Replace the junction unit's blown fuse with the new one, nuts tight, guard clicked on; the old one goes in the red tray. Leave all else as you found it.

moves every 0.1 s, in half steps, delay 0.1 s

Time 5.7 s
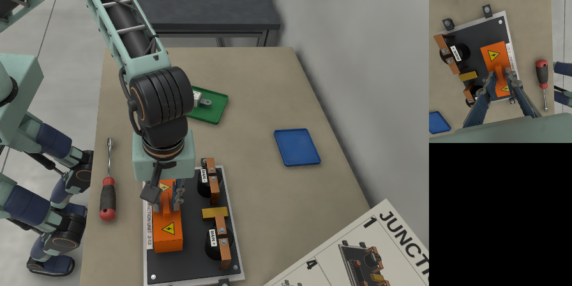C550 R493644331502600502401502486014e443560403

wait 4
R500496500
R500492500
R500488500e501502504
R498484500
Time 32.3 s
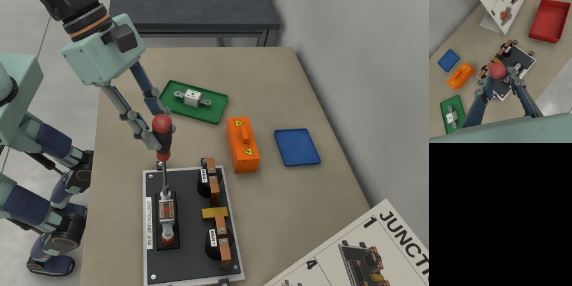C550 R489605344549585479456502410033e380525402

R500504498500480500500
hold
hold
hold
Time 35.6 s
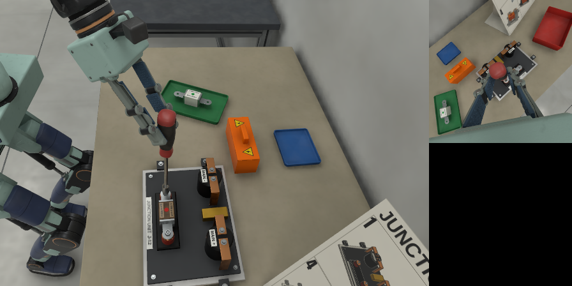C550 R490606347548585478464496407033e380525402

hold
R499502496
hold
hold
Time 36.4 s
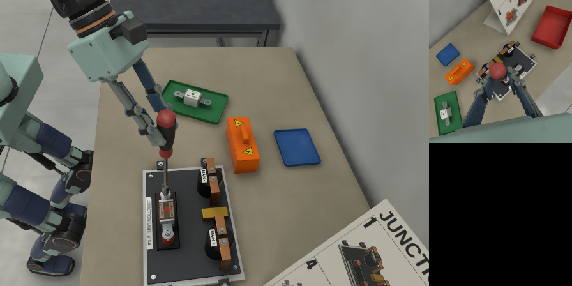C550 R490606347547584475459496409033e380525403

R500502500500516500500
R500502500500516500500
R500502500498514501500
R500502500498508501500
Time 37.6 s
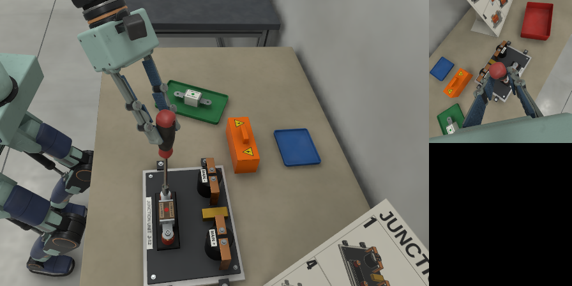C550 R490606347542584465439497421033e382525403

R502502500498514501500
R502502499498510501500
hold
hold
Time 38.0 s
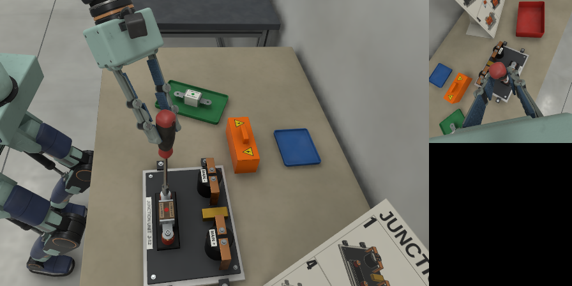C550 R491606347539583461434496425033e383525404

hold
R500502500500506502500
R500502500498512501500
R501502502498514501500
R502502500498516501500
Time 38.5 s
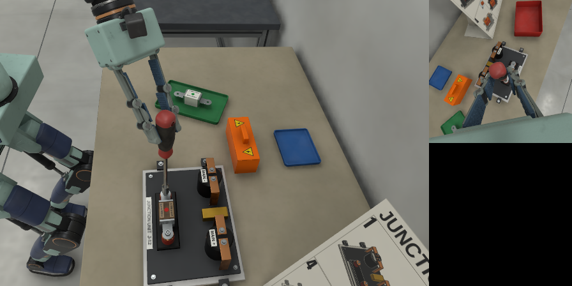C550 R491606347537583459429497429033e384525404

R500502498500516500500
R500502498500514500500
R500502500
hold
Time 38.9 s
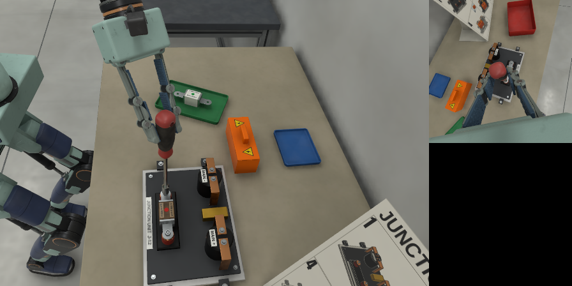C550 R491606347533583455422497437033e387526405

hold
R500502500500502502500
hold
hold
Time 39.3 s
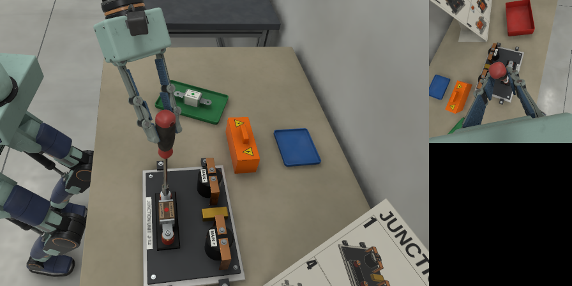C550 R491606347533583455422497438033e387526405

R500502498500506500500
R500502498500512500500
R500502498500514500500
R500502498500516500500
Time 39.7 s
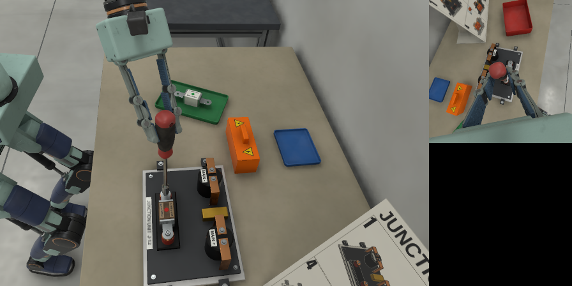C550 R491606347530583453418497443033e389526406

R501502496502516500500
R500502498502514500500
R499498498500508500500
hold
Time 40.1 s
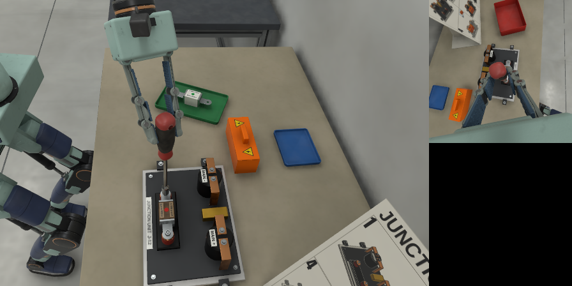C550 R491606347526583451413498451033e392527407

hold
hold
R499500498500500500500
R497500495502498499500
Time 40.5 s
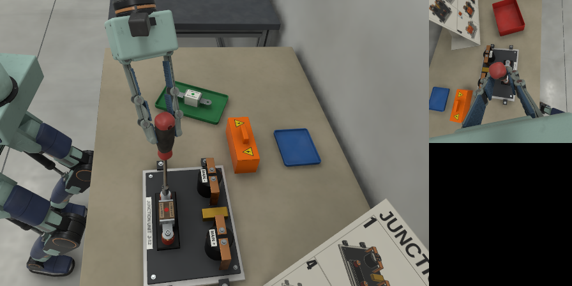C550 R491606346526583451412499452033e392527407

R496500493502498499500
R497500495502498499500
R499502496
R499502498500498500500
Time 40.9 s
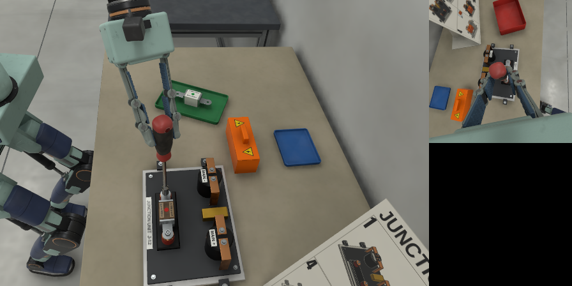C550 R490606345528584453413501451033e390527406

R499504496502498500500
R497502495502498500500
R499502498
hold
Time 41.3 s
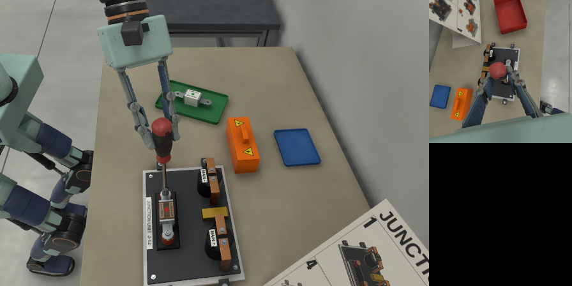C550 R490607345529585455414502449033e390526406

hold
R498500500500490502500
R499500498500480502500
R497498497500478500500
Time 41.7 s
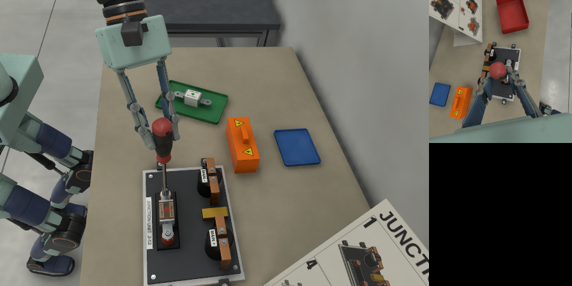C550 R490607344532585457418502443033e388526405

R498498500500480502500
R500498500498486501500
hold
hold
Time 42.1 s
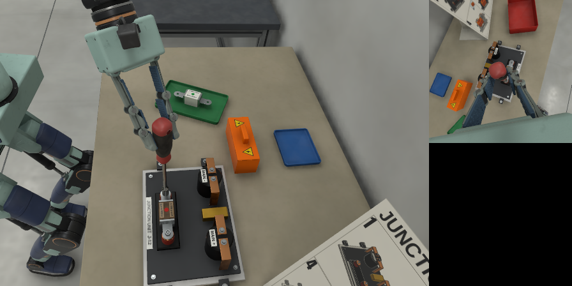C550 R490607344536585461424502435033e386526404

hold
R498500500500492502500
R498500500500484502500
R498500500500482500500
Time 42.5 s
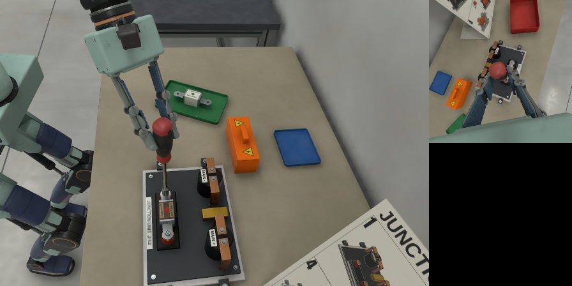C550 R490607344537585462427502432033e385526404

R498500500500484502500
R500500500500490502500
hold
hold
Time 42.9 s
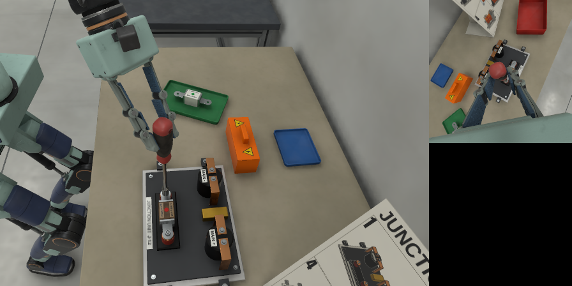C550 R490607344541585466434502425033e383525403

R498500500500492500500
R499500498500484500500
R497500497500482502500
R499498498500484502500
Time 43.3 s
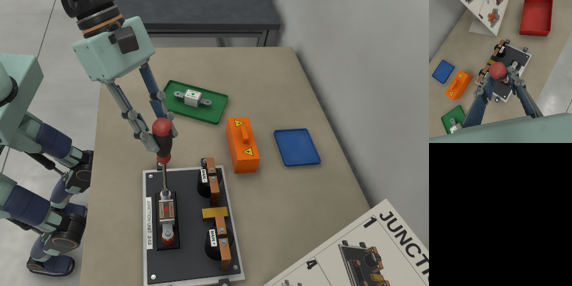C550 R489607344544585470441502419033e382525403

R498498500500490502500
hold
hold
R500500500500494502500
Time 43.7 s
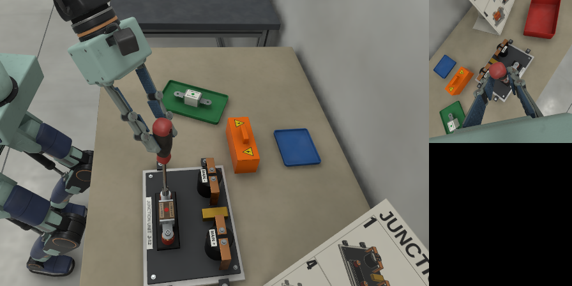C550 R489607344545585472445502416033e381525403

R498500500500486502500
R499500498500480502500
R499500498500474502500
R499500498500470502500
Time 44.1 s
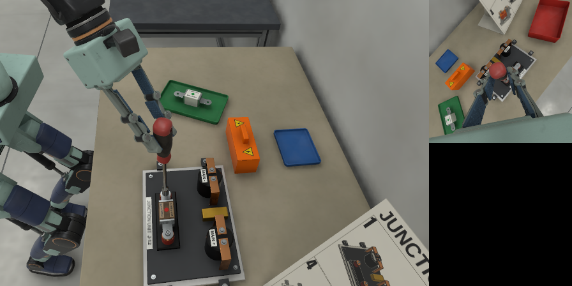C550 R489607344548585478455502410033e381525402

R499500498500470502500
R499500498500470502500
R499500498498470501500
R499500498498470501500
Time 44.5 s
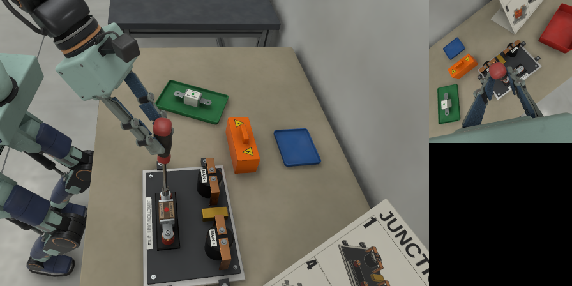C550 R489607343552585491480502402033e383525401

R499500496500470500500
R501500496500472502500
R502498499498470501500
R500498500498470500500
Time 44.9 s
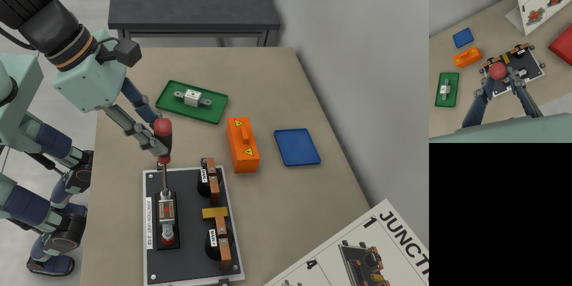C550 R489607343552585503503502400033e388526399

R500498498498472500500
R500498498500472500500e533510491
R500500498500470500500
R500500498499470498500
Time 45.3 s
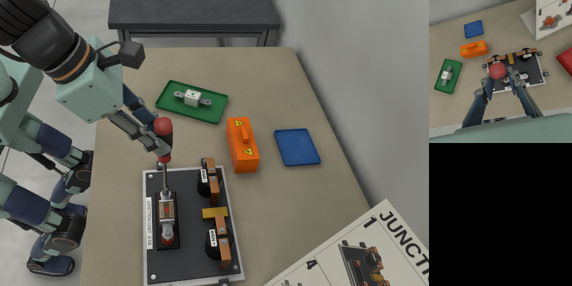C550 R489607342551585515525502403033e395528397

R500500498498472500500
R502500499500476500500
R502502499500484500500
R500502500500492498500
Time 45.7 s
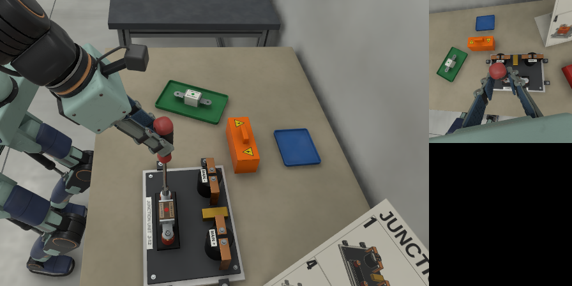C550 R489607342547585523541502409033e400530394

hold
hold
hold
R500494500
R500490500
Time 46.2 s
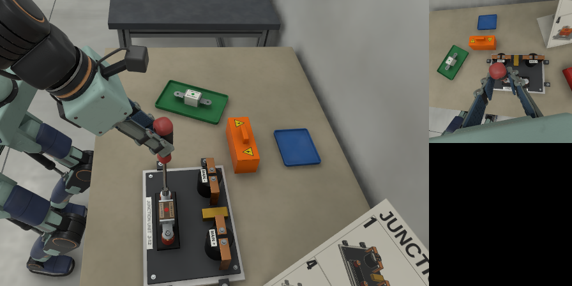C550 R489607342547585524543502410033e401531393

R500484500
R500480500
R500478500
R500480500
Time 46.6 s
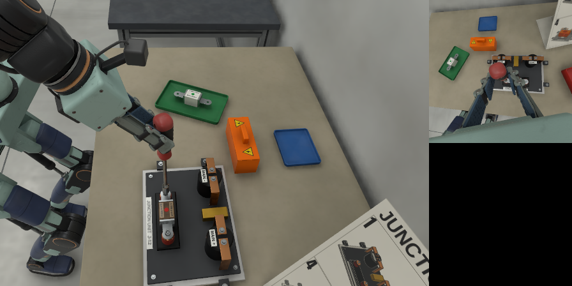C550 R489604342547585524543502410033e400530393

R500484500
R500488500
hold
hold
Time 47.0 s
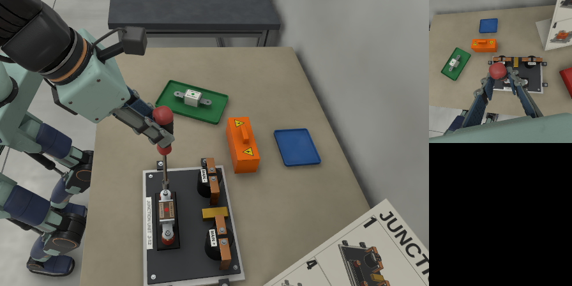C550 R489600342548585524543502410033e399530393

hold
R501500494500514500500
R501500488500528500500
R501498486498534500500
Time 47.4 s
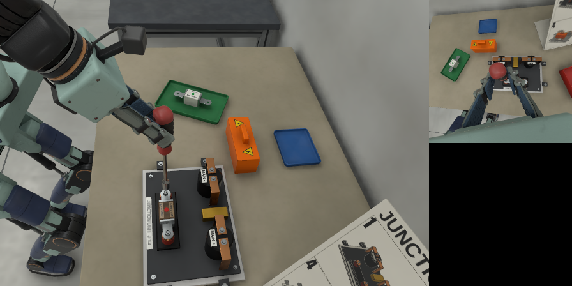C550 R489601341548585523539502408033e399530394

R501500486498534500500
R501500486498534500500
R501500486498534500500
R501498486498534500500
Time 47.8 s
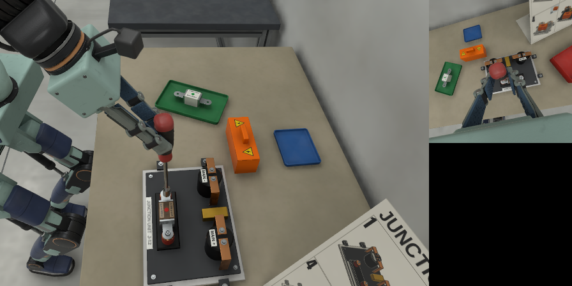C550 R490601338553585509515501401033e393528397

R503500486500534500500
R503500486500532500500
R503502486498532500500
R503500486498534500500
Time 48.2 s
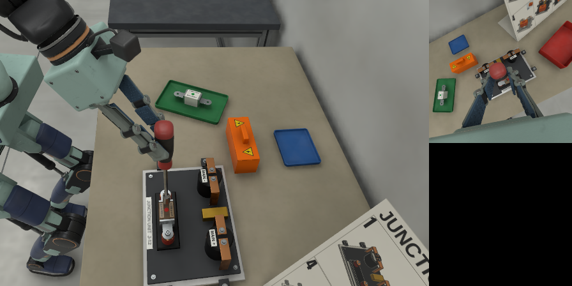C550 R490601335553585494489500401033e389527399

R503500486498534500500
R503500486500534500500
R505500487500534500500
R505500487498534500500
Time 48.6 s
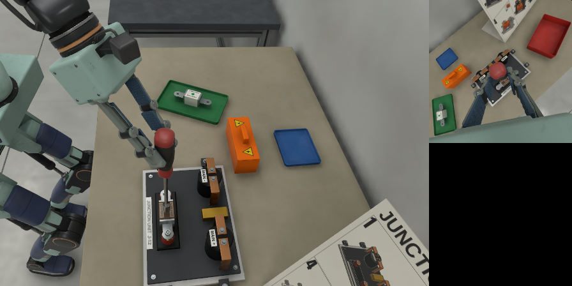C550 R491601332550584480464499407033e388526401

R506500485498534500500
R506498485499534498500
R508498485499534498500
R508500485498534500500e535508518
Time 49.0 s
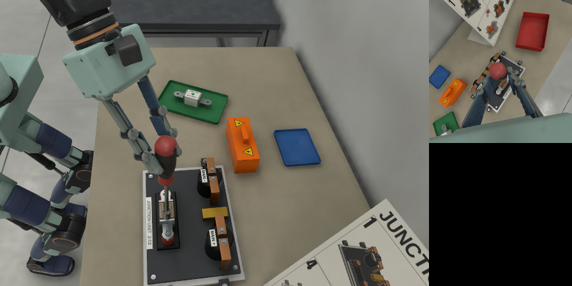C550 R492601329543584467441499419033e391527403

R506502485498534500500e542510522
R508502485498534500500e542512520
R506500485498530500500e541514516
R502506490500518500500
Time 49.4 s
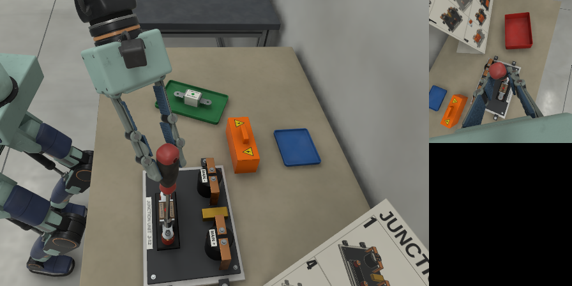C550 R494601325534583456423498437033e400529407

R500514498
R498516500
R500514500
R500508500
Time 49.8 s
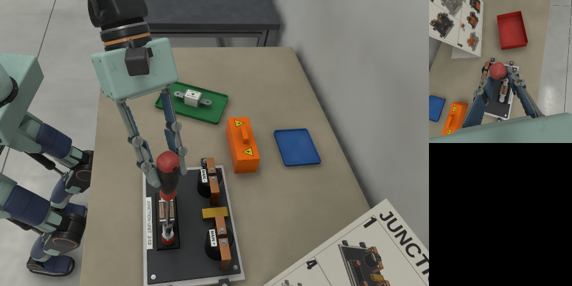C550 R494604324530583454418498443033e403531408

hold
hold
hold
R500502502
